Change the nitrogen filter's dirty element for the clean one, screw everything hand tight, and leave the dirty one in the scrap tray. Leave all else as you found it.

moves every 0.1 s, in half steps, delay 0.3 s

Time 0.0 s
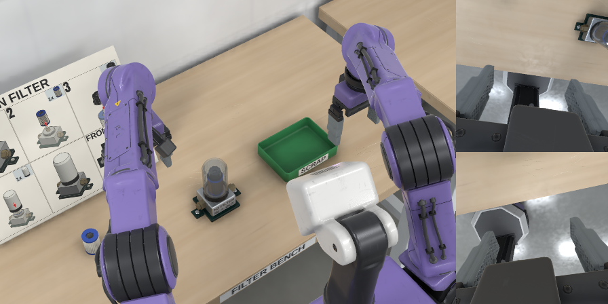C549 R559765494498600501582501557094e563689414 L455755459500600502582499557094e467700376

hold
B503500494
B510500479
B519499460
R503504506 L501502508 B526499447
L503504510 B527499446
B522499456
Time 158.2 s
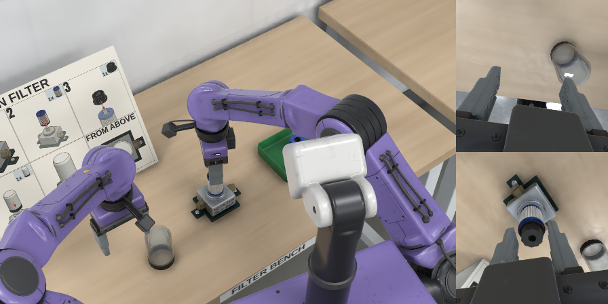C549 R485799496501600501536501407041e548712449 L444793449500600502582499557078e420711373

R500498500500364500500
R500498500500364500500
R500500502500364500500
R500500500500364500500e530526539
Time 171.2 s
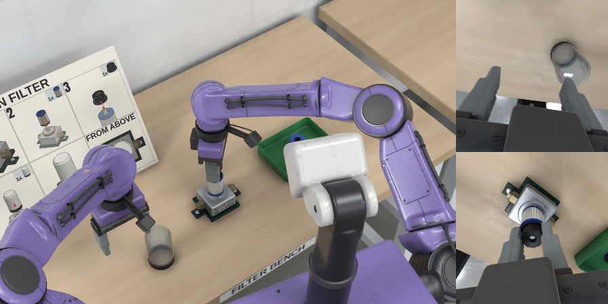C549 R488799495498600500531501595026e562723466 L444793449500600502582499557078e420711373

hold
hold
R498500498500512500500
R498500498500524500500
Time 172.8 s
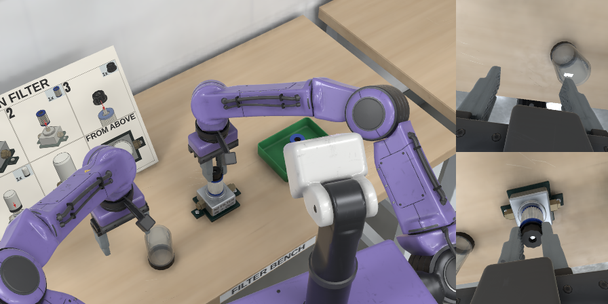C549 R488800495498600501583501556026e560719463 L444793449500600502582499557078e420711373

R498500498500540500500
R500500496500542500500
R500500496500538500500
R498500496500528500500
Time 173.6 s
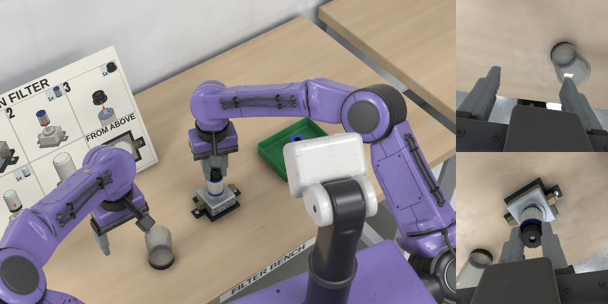C549 R487800495499600501597501526026e557717460 L444793449500600502582499557078e420711373

R498500496500512500500
R498500496500522500500
R498500498500530500500e498498496
R498500498500532500500
R498500498498534500500
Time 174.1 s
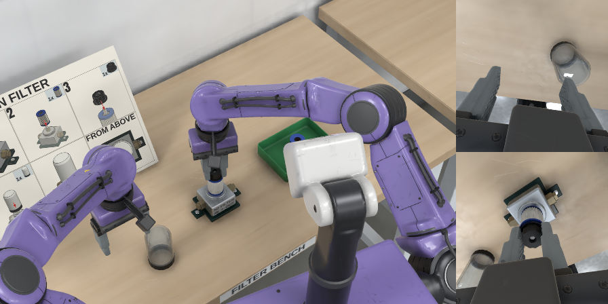C549 R487800495499600502597501523026e557716459 L444793449500600502582499557078e420711373

R498500496498532500500
R498500496500524500500
R498500496500514500500
hold
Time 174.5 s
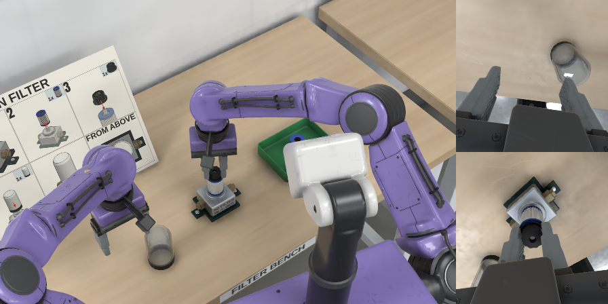C549 R487800495499600502600500506026e556716459 L444793449500600502582499557078e420711373

hold
hold
R498500498500512500500
R498500498500524500500
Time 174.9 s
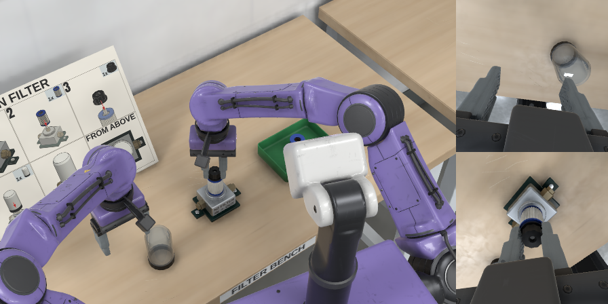C549 R487800495500600502600500498026e556716458 L444793449500600502582499557078e420711373

R498500498500534500500
R498500498500538500500
R498500498500538502500
R496500498500534502500
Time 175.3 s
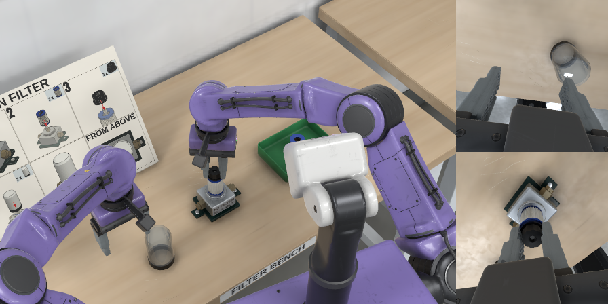C549 R487800495500600502599500488027e555715457 L444793449500600502582499557078e420711373

R496500498500524500500
R496500498500514500500
hold
hold
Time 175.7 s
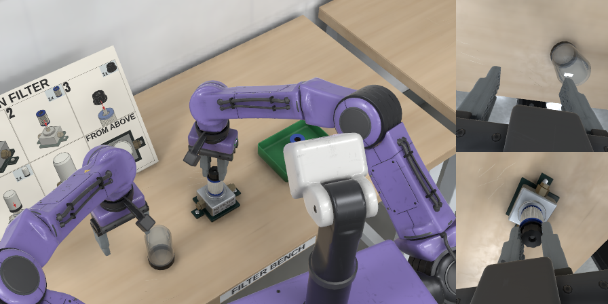C549 R486800495500600502595501469026e553714455 L444793449500600502582499557078e420711373

hold
R498500498500500500525
hold
R498498500
hold
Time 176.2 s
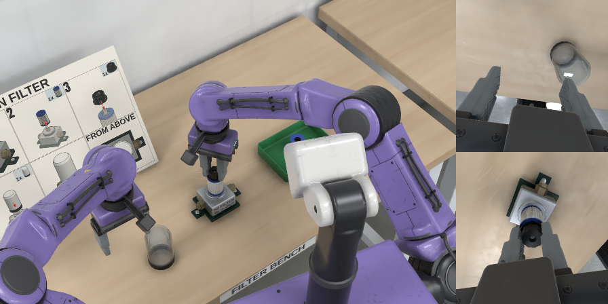C549 R486800495500600502594501466026e553714455 L444793449500600502582499557078e420711373

hold
R500500500
R500490500500500500510
R500470498
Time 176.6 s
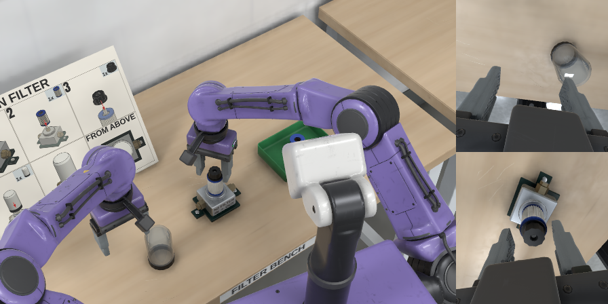C549 R486799495500600502594501466051e553714455 L444793449500600502582499557078e420711373

R500452500500500500509
R502442500e516484494
R512442501500496500512
R533450505500488500500
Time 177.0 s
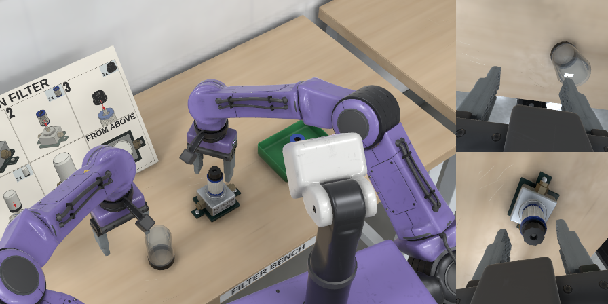C549 R486797495500600502594500466070e554713454 L444793449500600502582499557078e420711373

R551456509500482500512
R563460510498476500500
R577466508498474500500 L511502505500490500500
R593476509500470500500 L526510515500476500500
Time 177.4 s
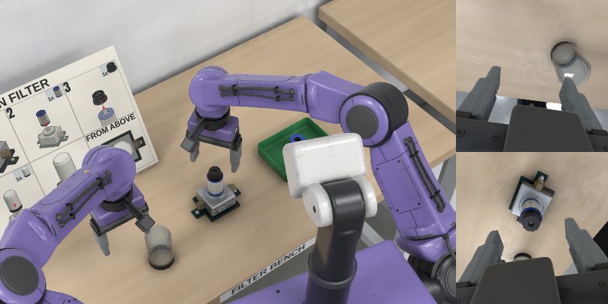C549 R489788495500600502595501470093e559709454 L444793449500600502582499557078e420711373

R609484509500466500500e601476504 L539516526500462500500
R620488510500464500500 L549520531500454502500
R624492510498464498500 L552520535500450500500
R625492507500464498500e612496497 L552520535500448500500e547484551
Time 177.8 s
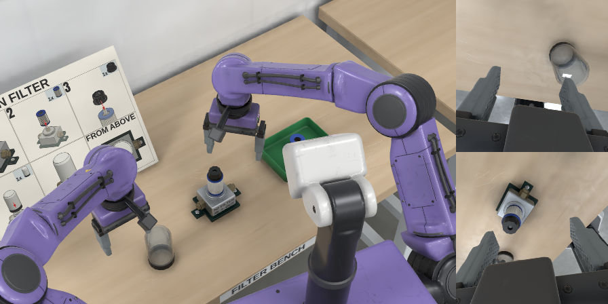C549 R502783497499600502599501485094e572704454 L446794450500600502578499563078e422709377

R623492508500464498500 L543520528500452500500
R621492508500464498500 L530522519502460500500
R624490510500464498500 L519522510502466500500
R621490508500464498500e611522485 L511524507502470500500
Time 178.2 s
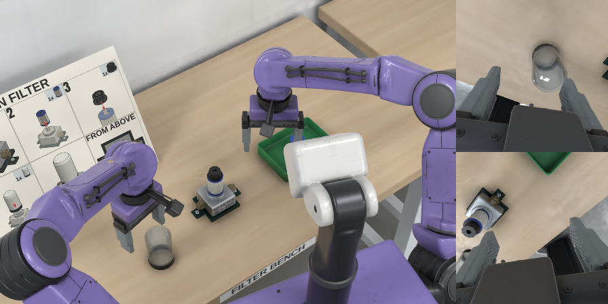C549 R523781498499600502600501506094e591702453 L454798456499600501557500582078e430706385

R621488508500464498500 L509526505500470500500
R621490508498464498500 L509526507500470500500
R601492506498470498500 L507522505500474500500
R563496504 L504512504
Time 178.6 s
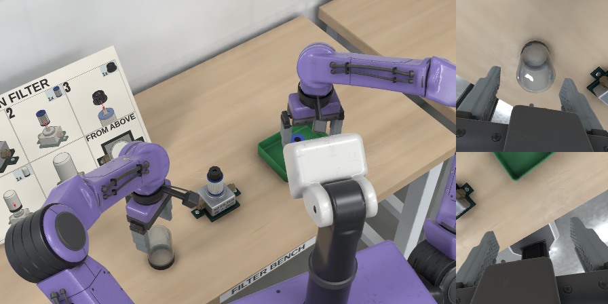C549 R543779499498600502596501526094e610706450 L458801458498600501539499592078e435705389

R526498501500492498500
hold
R500500500
hold
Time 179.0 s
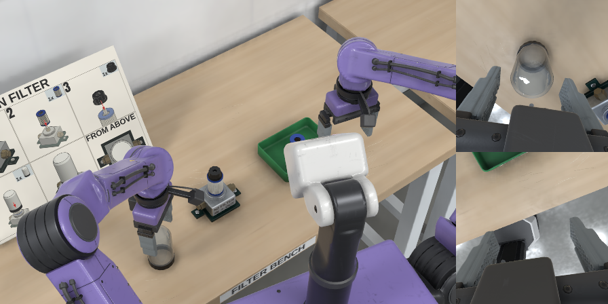C549 R558778500498600501591502541094e621709448 L459805459498600501526500596078e437705391

hold
hold
L500512500500496500497e494508505
L498526500500490500495
